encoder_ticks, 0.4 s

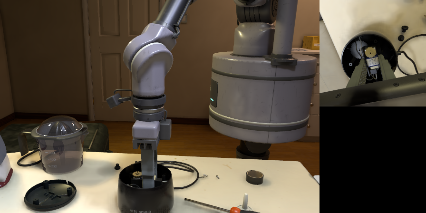R joints -57 70 68 -13 50 -133, 337 483 802, -1 -1 -100, -4 -100 1, 29. Torso joints 187. Camera 268 1045 1127, 8 -96 -27, -100 -9 1
1394,2842,2823,1903,2614,531,29,187

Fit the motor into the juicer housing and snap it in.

1393,2833,2829,1901,2617,533,0,188
